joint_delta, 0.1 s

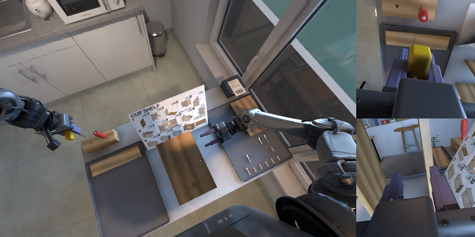R joints 16 53 -65 74 -40 67 -1, 291 -206 202, 0 100 0, 100 0 0, 43. L joints 84 47 -92 88 -84 -4 125, 523 310 355, 1 0 -100, -9 -100 0, 26. Torso joints 660. Base. Camera 209 -21 965, 30 -13 -94, -40 -92 0

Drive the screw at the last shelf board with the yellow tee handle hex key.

R503500495500506501504500 L576475443554497550561474 B500500500
